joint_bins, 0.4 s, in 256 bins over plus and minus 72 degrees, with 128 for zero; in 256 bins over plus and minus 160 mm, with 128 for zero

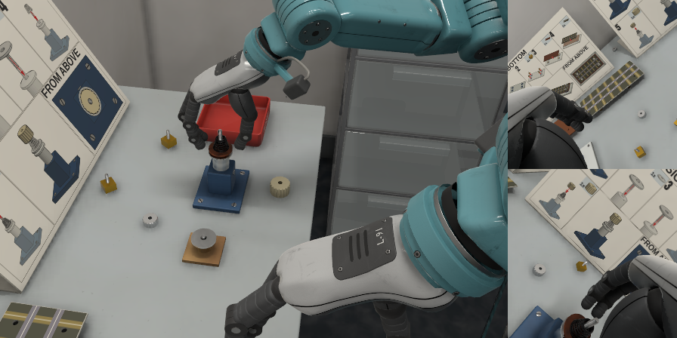R joints 22 28 -22 104 14 -75 32, 510 -259 99, 0 0 -100, 100 -9 0, 39, tips 15 20 124, 24 74 125, 7 74 125. L joints 16 0 -23 139 -11 -115 16, 387 135 228, 0 0 -100, -100 0 0, 96, tips 15 12 123, 21 -106 124, 4 -106 125. Torso joints 367. Base. Camera 427 378 614, 4 -75 -66, -100 -7 1

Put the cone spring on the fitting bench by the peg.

128 128 128 129 128 128 128 58 128 133 128 128 123 128 128 123 128 128 128 128 128 128 128 128 255 128 128 128 128 128 128 128 128 128 128 128 128 128
